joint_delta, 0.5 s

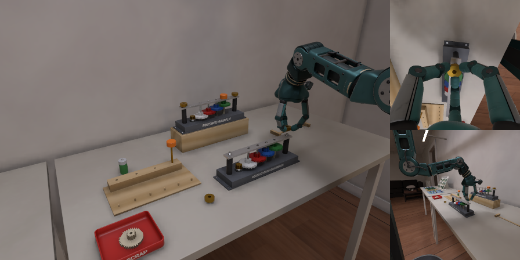R joints 7 -5 108 -9 -64 -166, 413 -58 923, 0 0 -100, -94 34 0, 20, tips 0 -19 151, 15 9 151, -16 9 151. Torso joints 836. Base. Camera -151 546 1257, 83 -39 -40, -44 -90 -3

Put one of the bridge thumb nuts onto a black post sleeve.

R500496495500508501485t500525486i475482482m525483482 B500500500
